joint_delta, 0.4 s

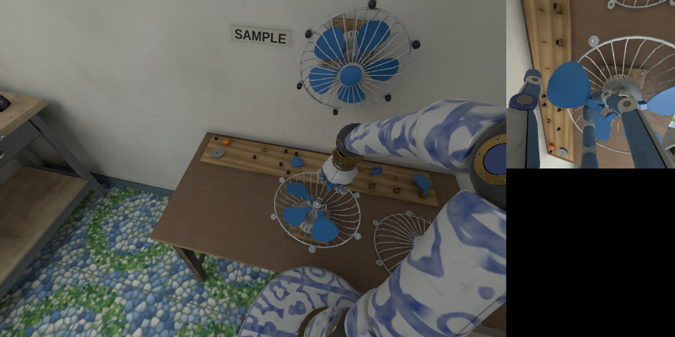R joints 27 16 37 124 -31 32 -120, 480 18 951, 26 -7 -96, -85 46 -26, 59, tips 0 -86 146, 12 4 146, -12 3 147. Torso joints 529. Base. Camera 14 168 1547, 61 14 -78, 23 -97 0

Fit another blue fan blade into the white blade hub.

R450531493529414469482485t500501500i490498496m510499496 B500500500
